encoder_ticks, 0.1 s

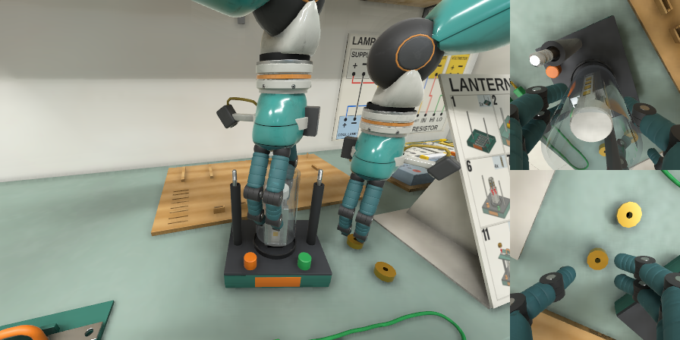R joints 91 71 -101 112 90 -62 -66, 408 -262 868, 0 0 -100, -56 83 0, 38, tips 0 -28 146, 12 27 147, -12 27 147. L joints 103 12 -87 72 -82 77 39, 422 -122 919, 0 0 -100, 76 -65 0, 50, tips 0 33 145, 12 -34 146, -12 -33 147. Torso joints 487. Base. Head -16 24. Camera 197 -25 1078, 88 -25 -41, -27 -96 0
3081,2858,900,3323,3071,1344,1302,38,0,-28,146,12,27,147,-12,27,147,3214,2185,1057,2867,1117,2926,2490,50,0,33,145,12,-34,146,-12,-33,147,487,0,0,2048,1867,2321

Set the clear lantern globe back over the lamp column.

3081,2858,900,3323,3071,1344,1302,38,0,-29,146,12,27,147,-12,27,147,3212,2185,1055,2870,1115,2923,2492,36,0,17,141,12,-21,144,-12,-20,144,487,0,0,2048,1868,2321
